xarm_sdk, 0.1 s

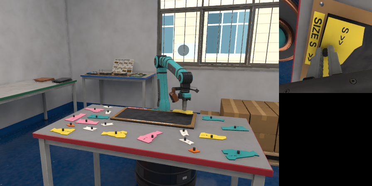R 394 198 52, 0 0 -100, 88 47 0, 10. Base. Camera 1852 340 477, -93 -31 -21, -31 95 0
arm.set_servo_cartesian([393.7, 197.7, 51.6, 180.0, -0.1, 117.8])
arm.set_gripper_position(80)
base.move(0.0, 0.0, 0.0)

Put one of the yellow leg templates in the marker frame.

arm.set_servo_cartesian([394.5, 200.1, 39.7, 180.0, -0.1, 117.8])
arm.set_gripper_position(3)
